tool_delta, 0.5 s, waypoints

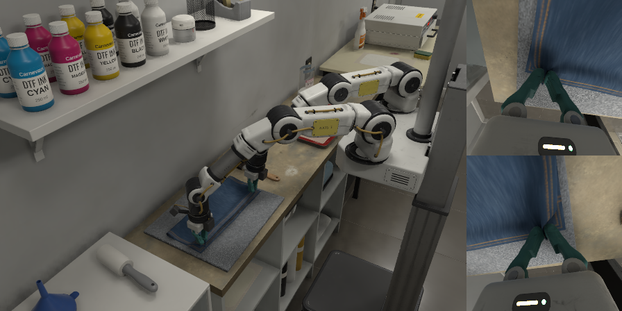R 46 915 1170, -10 99 3, 55 3 83, 2. L -126 917 915, 0 100 0, 56 0 83, 2. Camera 961, -2 55 83, 100 3 0

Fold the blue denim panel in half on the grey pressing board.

R490502516497501502502 L497500517500500501499
